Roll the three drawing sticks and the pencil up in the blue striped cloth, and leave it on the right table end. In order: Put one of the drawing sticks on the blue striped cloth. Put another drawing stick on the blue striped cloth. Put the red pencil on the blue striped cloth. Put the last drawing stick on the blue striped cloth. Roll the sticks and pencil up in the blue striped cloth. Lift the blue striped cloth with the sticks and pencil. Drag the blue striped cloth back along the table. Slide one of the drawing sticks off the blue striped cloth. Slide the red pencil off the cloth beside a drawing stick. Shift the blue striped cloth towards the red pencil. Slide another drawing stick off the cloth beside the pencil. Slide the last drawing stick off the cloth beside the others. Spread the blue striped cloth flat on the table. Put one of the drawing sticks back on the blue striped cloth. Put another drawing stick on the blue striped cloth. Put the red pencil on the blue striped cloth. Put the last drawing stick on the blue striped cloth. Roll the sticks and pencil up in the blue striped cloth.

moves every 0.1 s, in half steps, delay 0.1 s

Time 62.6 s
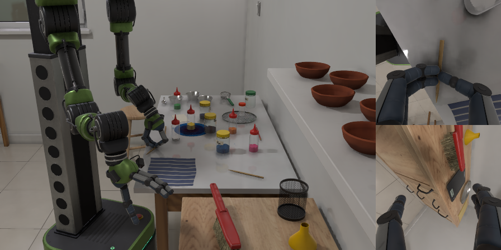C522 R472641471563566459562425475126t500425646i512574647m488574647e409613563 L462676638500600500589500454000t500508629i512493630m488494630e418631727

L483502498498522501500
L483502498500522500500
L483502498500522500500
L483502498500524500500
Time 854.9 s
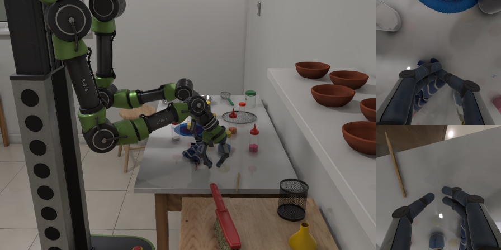C522 R520665577500600500401500514014t500484646i512515646m488515647e425620544 L512668644501600500598499521000t500503641i512498643m488492645e409621649

R447496551500492500500
R448500550500492500500
R453504546500490500500
R460508540500490500500
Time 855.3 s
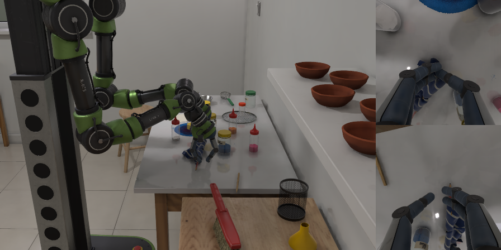C522 R511664586501600500400501510014t500484646i512515646m488515647e421621543 L512668644501600500598499521000t500503641i512498643m488492645e409621649

R467510532501492502500
R475510526501494502500
R481506521501494502500
R489504514
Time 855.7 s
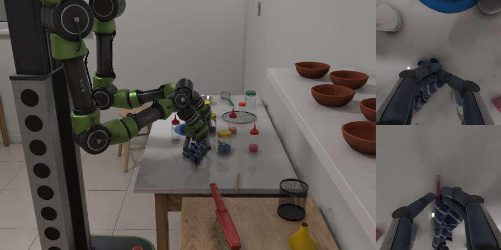C522 R505666593500600500400500505014t500484646i512515646m488515647e419621543 L512668644501600500598499521000t500503641i512498643m488492645e409621649

hold
R497500503
hold
hold
hold
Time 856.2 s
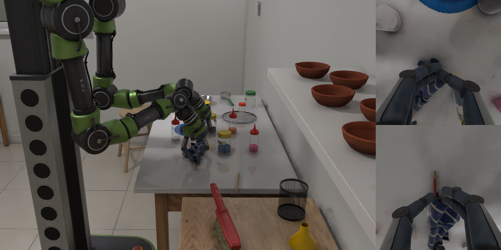C522 R504666595500600500400500503014t500484646i512515646m488515647e419621543 L512668644501600500598499521000t500503641i512498643m488492645e409621649

R499500496
R501502494500504500500
R502504490499508498500
R504506489499510498500
R504508486500510500500
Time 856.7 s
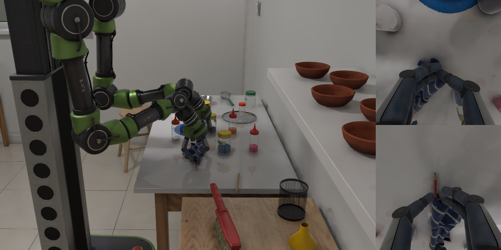C522 R504667594500600500400500506014t500484646i512515646m488515647e419621543 L512668644501600500598499521000t500503641i512498643m488492645e409621649

R504510486500510500500
R504512489500510500500
R501514492500508500500
R501514494
